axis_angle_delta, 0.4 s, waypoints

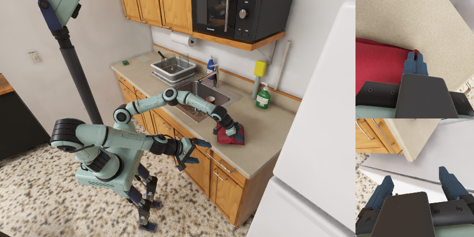R 478 -110 1070, 75 34 -57, 52 24 82, 94. L 686 125 930, 58 -3 -82, -4 -100 0, 5. Camera 510 -637 1706, -18 76 -63, 98 15 -10

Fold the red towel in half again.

right position: 0.0 0.0 0.0
left position: 0.0 -0.2 0.0; rotation: -0.23 0.16 -0.96 0.1; gripper: 2.9
